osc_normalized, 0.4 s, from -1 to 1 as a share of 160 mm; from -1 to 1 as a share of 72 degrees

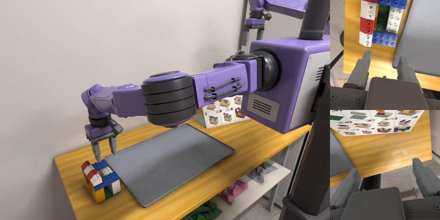R 494 -278 475, 0 0 -100, 0 -100 0, 94. L 298 605 189, 0 1 -100, 19 -98 0, 48. Base. Camera -330 700 640, 80 -42 -43, -47 -88 -2

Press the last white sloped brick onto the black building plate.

[0.000, 0.000, 0.000, 0.000, 0.000, 0.000, -1.00, 0.099, -0.342, 0.137, 0.002, -0.001, -0.001, -1.00, 0.000, 0.000, 0.000]
